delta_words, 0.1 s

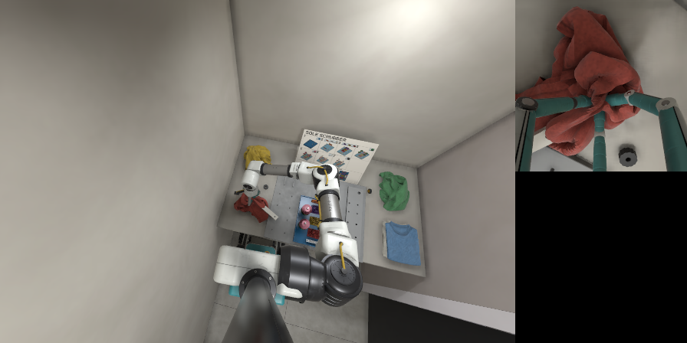R -40 1220 360, 0 100 -1, 20 1 98, 8, tips 0 -17 196, 11 3 195, -2 -2 199. Base. Camera 2032, 0 92 40, 100 0 0

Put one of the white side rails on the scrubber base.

R left 4 up 1 away 2 tipaway 0 open 47t500535485i465483481m549475466 B500500500
